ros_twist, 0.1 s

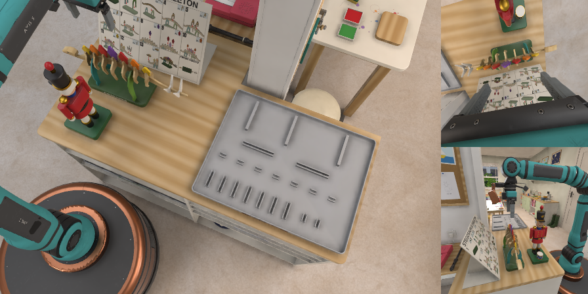R 650 21 343, 0 1 -100, -1 100 1, 105. Base. Camera 159 -574 1146, 32 13 -94, 39 -92 1

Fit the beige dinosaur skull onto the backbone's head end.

finished: true
